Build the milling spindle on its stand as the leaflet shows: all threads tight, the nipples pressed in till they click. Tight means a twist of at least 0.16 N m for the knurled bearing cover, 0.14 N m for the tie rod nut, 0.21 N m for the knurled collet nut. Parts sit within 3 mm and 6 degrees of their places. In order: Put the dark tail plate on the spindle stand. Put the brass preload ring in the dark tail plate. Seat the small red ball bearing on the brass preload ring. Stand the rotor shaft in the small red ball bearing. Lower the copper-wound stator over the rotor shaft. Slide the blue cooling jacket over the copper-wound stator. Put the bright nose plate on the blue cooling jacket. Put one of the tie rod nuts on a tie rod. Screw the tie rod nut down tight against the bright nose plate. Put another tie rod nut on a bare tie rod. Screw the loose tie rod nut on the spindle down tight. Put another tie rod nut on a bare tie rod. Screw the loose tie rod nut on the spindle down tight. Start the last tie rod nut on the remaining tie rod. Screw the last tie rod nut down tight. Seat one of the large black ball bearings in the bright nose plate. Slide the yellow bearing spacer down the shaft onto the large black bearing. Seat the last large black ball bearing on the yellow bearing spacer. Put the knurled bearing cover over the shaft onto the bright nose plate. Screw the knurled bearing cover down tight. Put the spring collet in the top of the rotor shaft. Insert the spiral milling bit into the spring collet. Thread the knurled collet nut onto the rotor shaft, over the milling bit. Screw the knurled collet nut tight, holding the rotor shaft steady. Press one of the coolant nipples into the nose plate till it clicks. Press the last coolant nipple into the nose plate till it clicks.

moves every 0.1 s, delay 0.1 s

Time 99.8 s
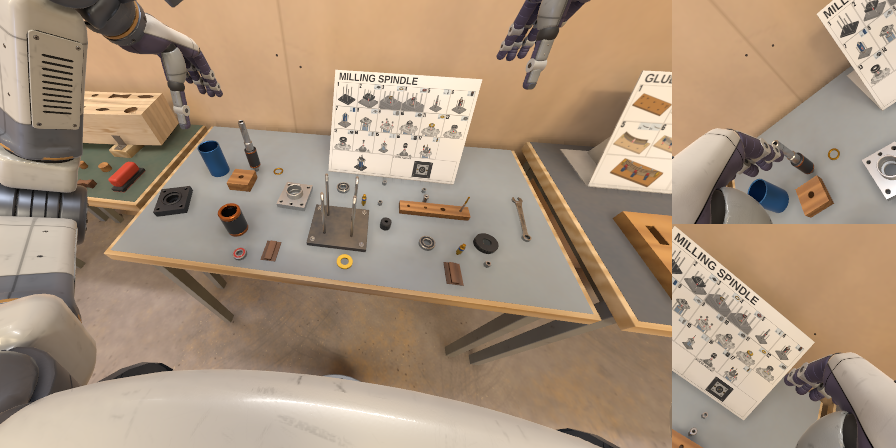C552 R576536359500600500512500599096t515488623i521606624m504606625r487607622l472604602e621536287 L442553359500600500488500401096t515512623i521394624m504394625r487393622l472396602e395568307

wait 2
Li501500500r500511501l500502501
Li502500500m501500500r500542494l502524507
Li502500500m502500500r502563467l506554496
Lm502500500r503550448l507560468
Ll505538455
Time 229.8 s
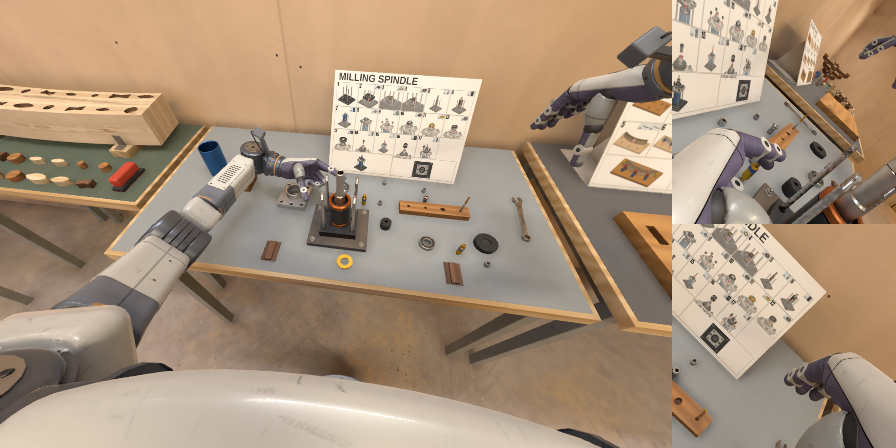C552 R606564350500600500495500600096t515488623i521606624m504606625r487607622l472604602e636566267 L496611367559521422420500440096t515512623i524395624m506394625r490460570l479462562e427596312

Lr500500498
L497499502501500500500t500490501i500509501m500511500l500499498
L492498506503498502500i500512501m500512500
L485497511505496504500t500492501i500506501m500511500
L476494516508494507500t500495500i500504500
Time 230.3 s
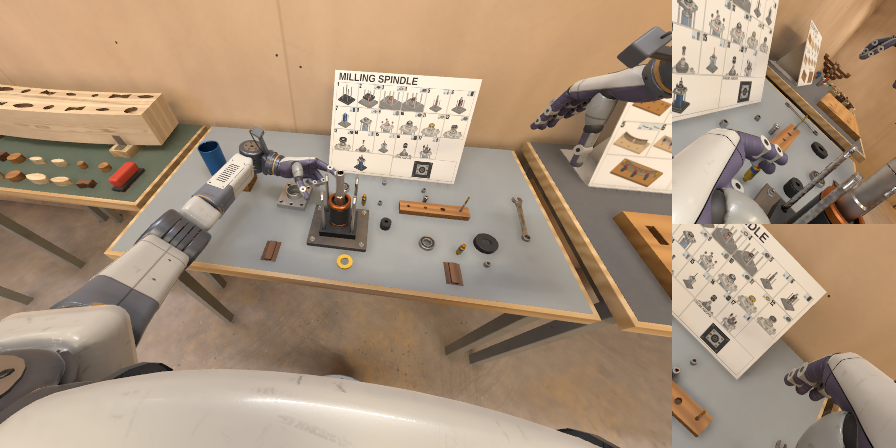C552 R606564350500600500495500600096t515488623i521606624m504606625r487607622l472604602e636566267 L494611368559523423421500439087t515504624i524403625m506403625r490460566l479461560e427595312

L468492519510492509500t500493501i500503500r500500499
L464491520512491510500t500498500i500502500r501500500e471484497
L462491520512490511500i500501500r500500501
L461490520511490512500r500500501
L461491519511491512500
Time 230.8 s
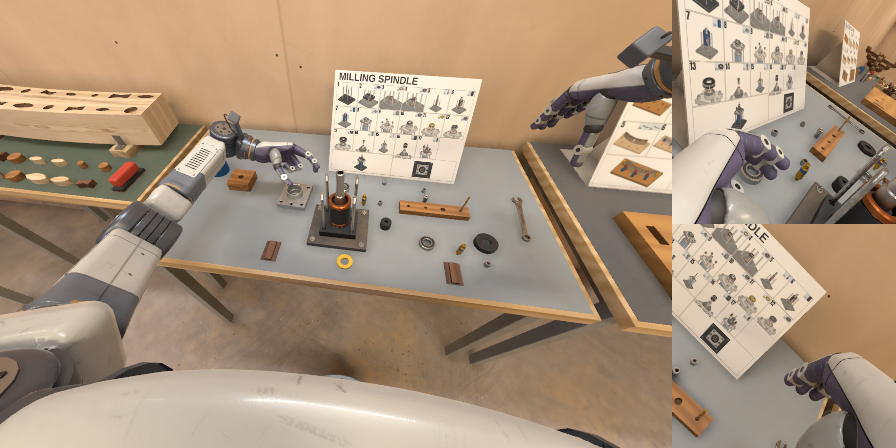C552 R606564350500600500495500600096t515488623i521606624m504606625r487607622l472604602e636566267 L478608378564545438430500428077t515499625i524406626m506407625r490460566l479461560e415588312

L461491519511491512500
L462492518510490513500
L461491518510490513500
L461491518509491513500
L462492518508491514500
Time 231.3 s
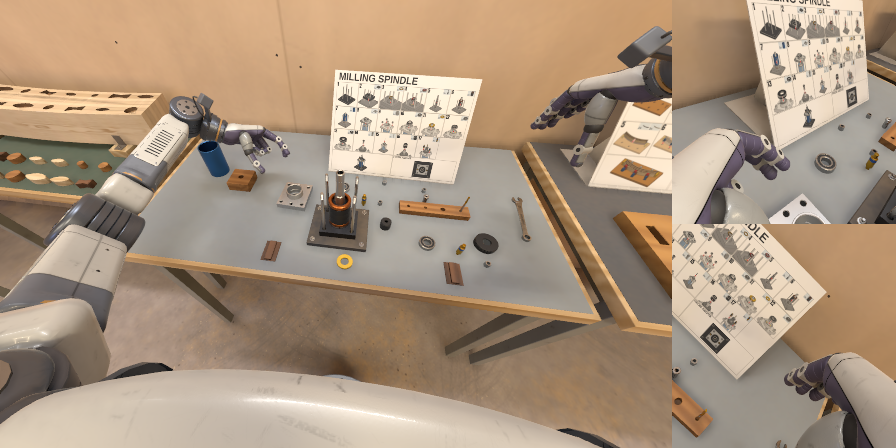C552 R606564350500600500495500600096t515488623i521606624m504606625r487607622l472604602e636566267 L457604389560569460444500417078t515500624i524407626m506407625r490460567l479461560e403580309

L463492518508490514500e485482496
L462492518508490515500
L461493517508490515500
L462494518507491515500
L463495518506491515500
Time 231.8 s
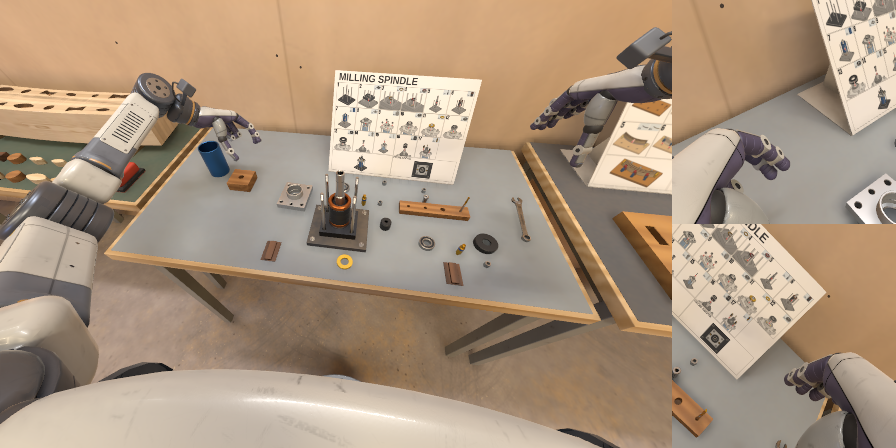C552 R606564350500600500495500600096t515488623i521606624m504606625r487607622l472604602e636566267 L436601399544587480459500409078t515500624i524407626m506407625r490460567l479461560e397572307

L462495518506490516500
L462496517505490516500
L462497518505490516500
L464500518504491515500
L467504517503492515500
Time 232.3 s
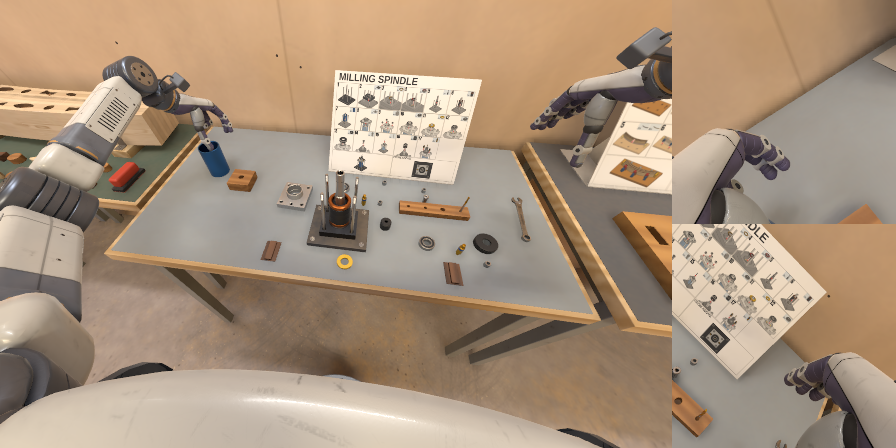C552 R606564350500600500495500600096t515488623i521606624m504606625r487607622l472604602e636566267 L415599409520598495476500403078t515500624i524407626m506407625r490460567l479461560e396566308

L473507514503493513500
L481508509502494510500
L489507505501496507500
hold
hold
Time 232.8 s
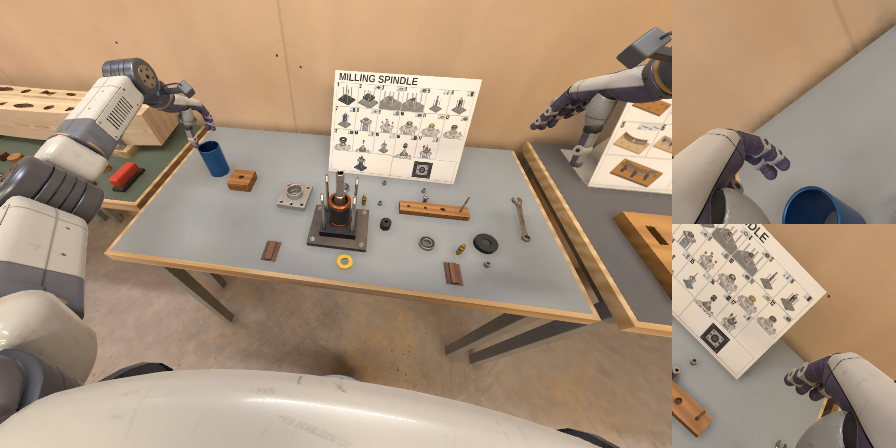C552 R606564350500600500495500600096t515488623i521606624m504606625r487607622l472604602e636566267 L402602415501600500487500401078t515500624i524407626m506407625r490460567l479461560e398564310

hold
hold
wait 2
L500501500
hold
hold
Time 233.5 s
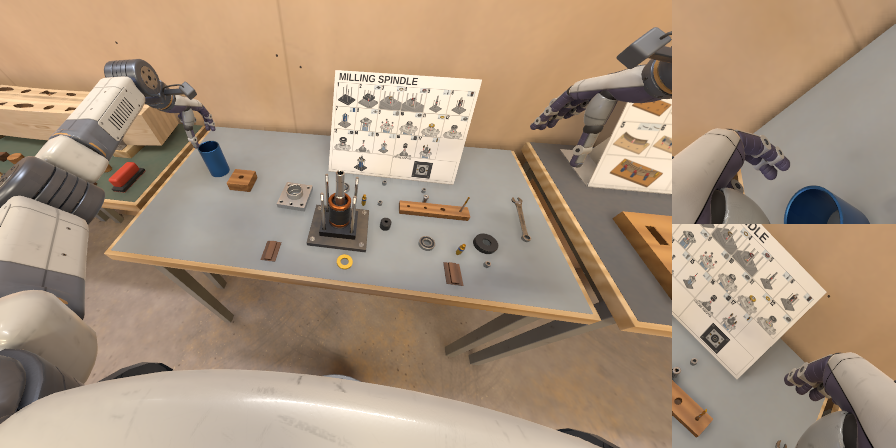C552 R606564350500600500495500600096t515488623i521606624m504606625r487607622l472604602e636566267 L402603415500600500488500401078t515500624i524407626m506407625r490460567l479461560e398564310

hold
L501506500
L501513500
L501519499e498506497
L501521499e498506497
L500516499
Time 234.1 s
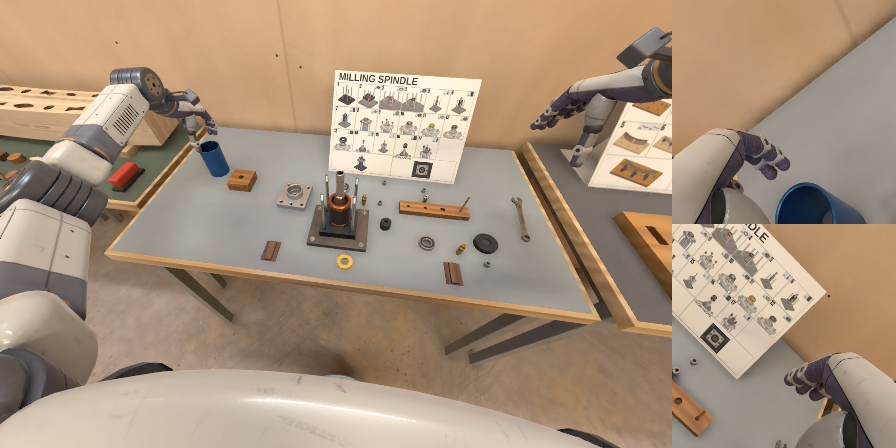C552 R606564350500600500495500600096t515488623i521606624m504606625r487607622l472604602e636566267 L402607415500600500488500401078t515500624i524407626m506407625r490460567l479461560e398566310

L500510499
L500504500
hold
L501500500
hold
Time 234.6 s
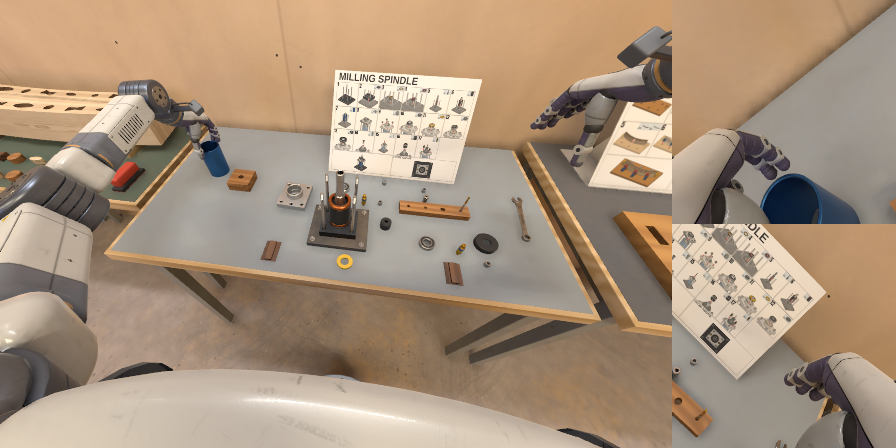C552 R606564350500600500495500600096t515488623i521606624m504606625r487607622l472604602e636566267 L402612414500600500488500401078t515500624i524407626m506407625r490460567l479461560e398567309

hold
Lt500495500i500504500m500505500
hold
Lt500495500i500504500m500505500
Lt500495500i500504500m500505500
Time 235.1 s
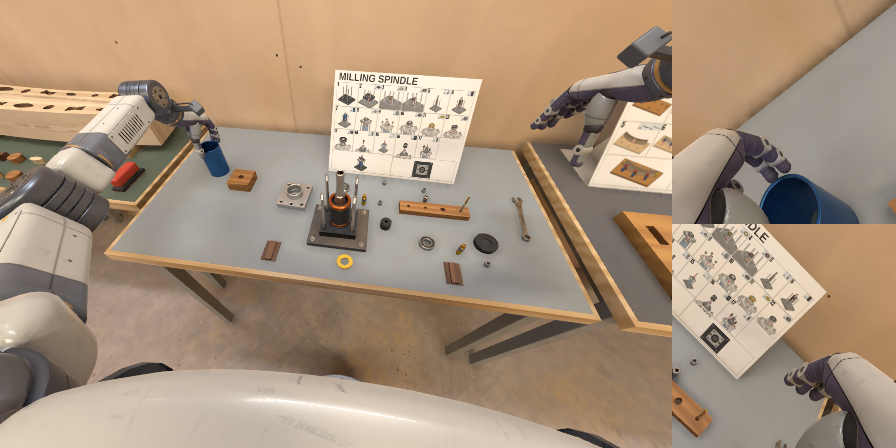C552 R606564350500600500495500600096t515488623i521606624m504606625r487607622l472604602e636566267 L402612414500600500488500401070t515496624i524411626m506411625r490460567l479461560e398567309

Lt500495500i500504500m500505500
Lt500495500i500504500m500505500
Lt500501500i500504500m500505500
Li500505500m500500499
Lm500499500
Lt500498500i500499500m500501500
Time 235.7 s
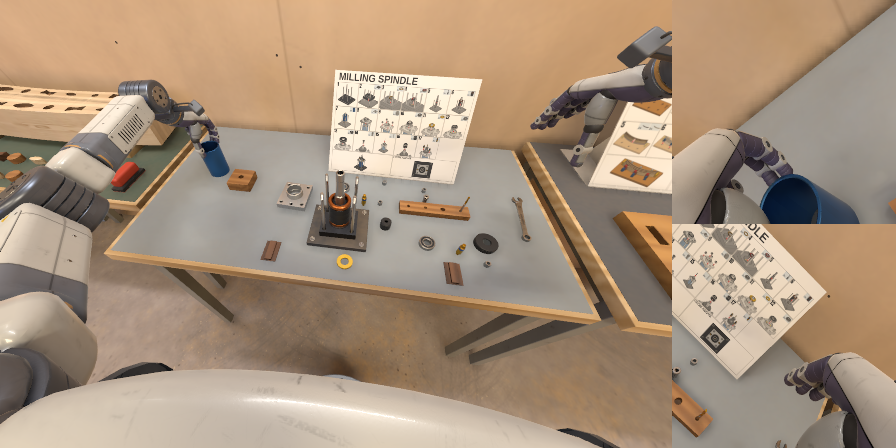C552 R606564350500600500495500600096t515488623i521606624m504606625r487607622l472604602e636566267 L402612414500600500488500401062t515494624i524417626m506417625r490460567l479461560e398567309

Lt500492500i500502500m500504500r500500499l500500499
Lt500486500i500505500m500507499r500500497l501500497
Lt500484499i499508499m500508498
Lr500500497l501499497
Lt501485499i499508499m500508499r500500497l501500498
Lr500500497l500500498
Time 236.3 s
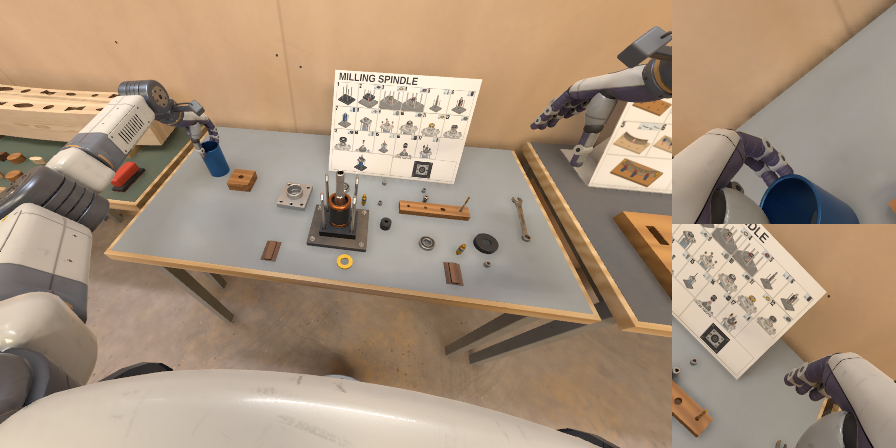C552 R606564350500600500495500600096t515488623i521606624m504606625r487607622l472604602e636566267 L402612414500600500488500401059t515492624i523418625m506418625r490460563l479460556e398567309

Lr500500497l500500498
L500497500
L500493500r500499497l500499498
L500485500
L500478500
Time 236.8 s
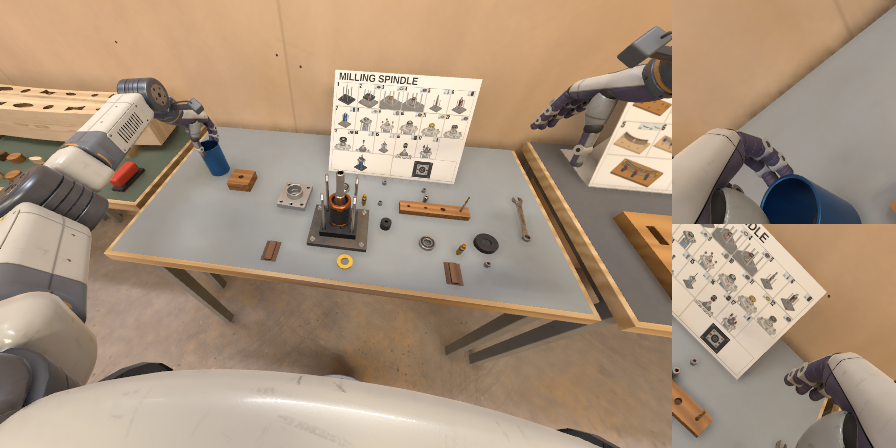C552 R606564350500600500495500600096t515488623i521606624m504606625r487607622l472604602e636566267 L402610414500600500488500401059t515492624i524418625m506418625r490460559l479460553e398567309

L500477500r499499498l500499498
L500481500
L500490500
Lr500498499
hold
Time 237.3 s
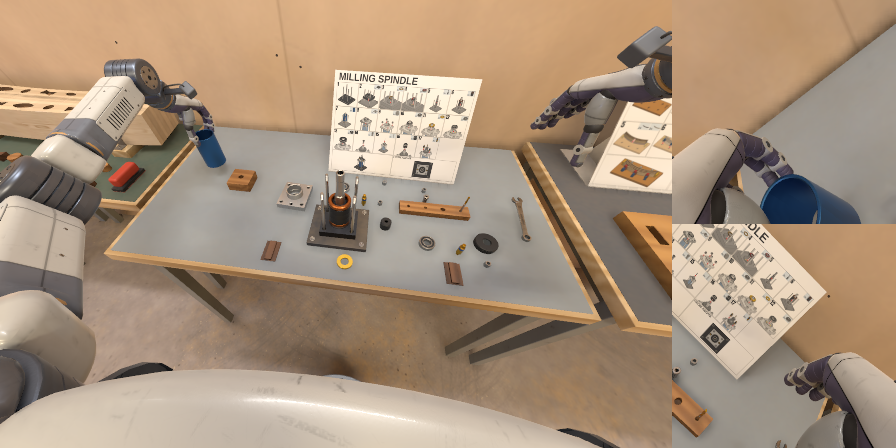C552 R606564350500600500495500600096t515488623i521606624m504606625r487607622l472604602e636566267 L402602414500600500488500401059t515492624i524418625m506418625r490459556l478458551e397563310

hold
L505493497500503500500
L511486493500506500500
L520478487500509500500
L528474482500513500500
L536473478500515500500
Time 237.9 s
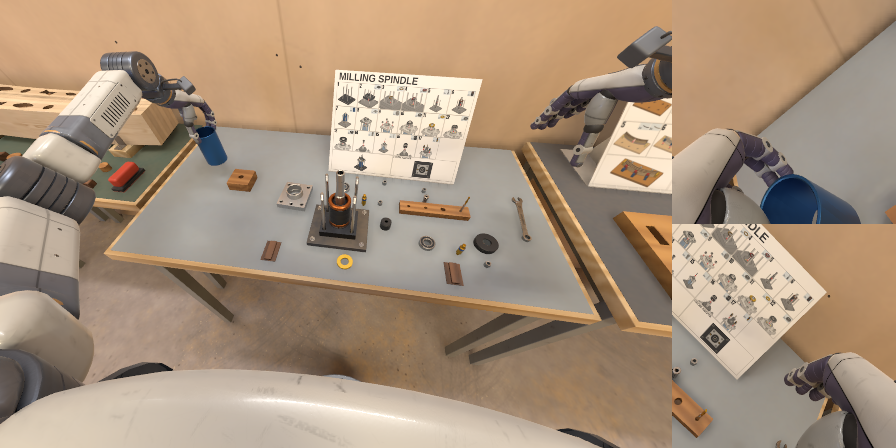C552 R606564350500600500495500600096t515488623i521606624m504606625r487607622l472604602e636566267 L407597412500600500480500402059t515492624i524418625m506418625r490457556l478458551e395563308

L540474476500516500500e491495493
L542475474499517500500e493492495
L542476474499517500500
L544477474500517500500
L544478474500517499500
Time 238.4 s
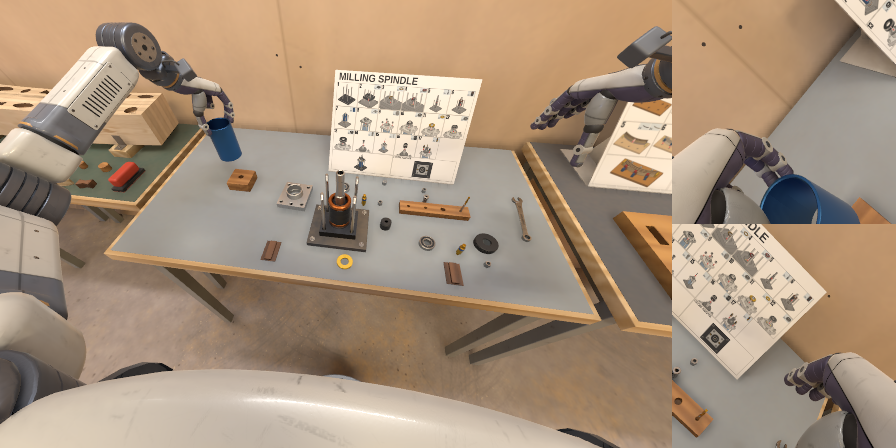C552 R606564350500600500495500600096t515488623i521606624m504606625r487607622l472604602e636566267 L427584400499600500453500412059t515492624i524418625m506418625r490457556l478458551e391560305

L543478474499517499500
L543479474499517500500
L544479474500517500500
L545480473500517500500
L545481473499516500500e511492510
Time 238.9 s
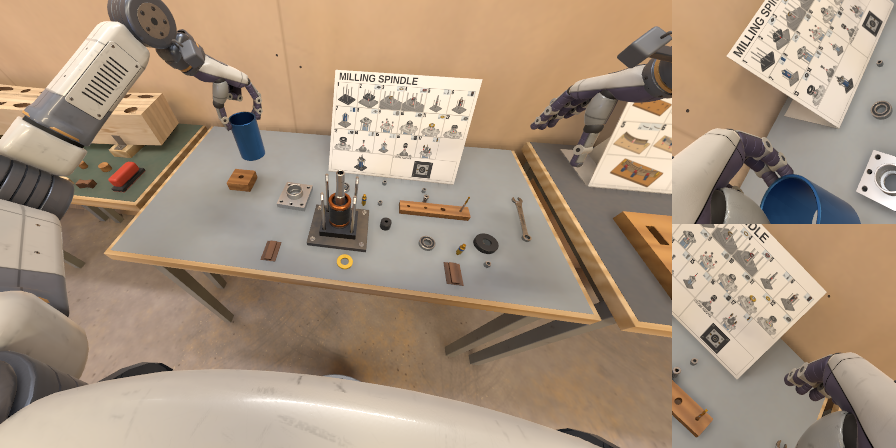C552 R606564350500600500495500600096t515488623i521606624m504606625r487607622l472604602e636566267 L450573386499600501428500430059t515492624i524418625m506418625r490457556l478458551e393558307

L545481473499516500500
L544481473500517500500
L544482473500517500500
L544484473500516500500
L545484473500517499500
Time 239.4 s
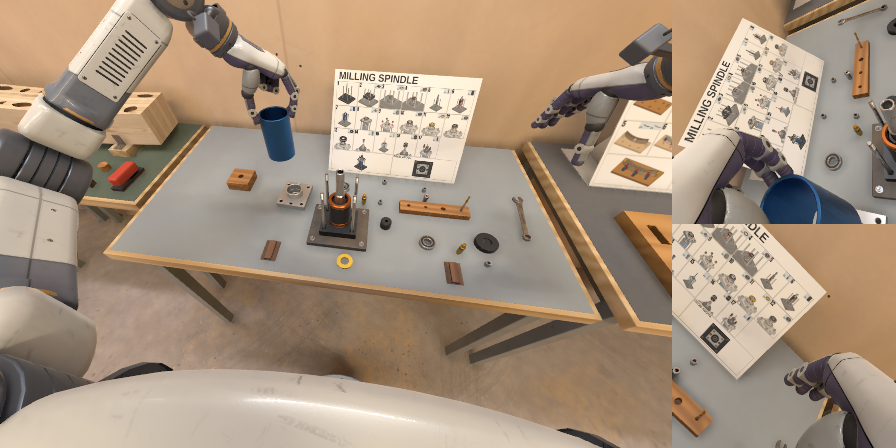C552 R606563350500600500495500600096t515488623i521606624m504606625r487607622l472604602e636566267 L473563372498600501411499455059t515492624i524418625m506418625r490457556l478458551e401555313

L545485473500517500500
L545487473499516500500
L544491474500515500500e527494513
L539495477500514500500e525496511
L529500482500511500500e520499508
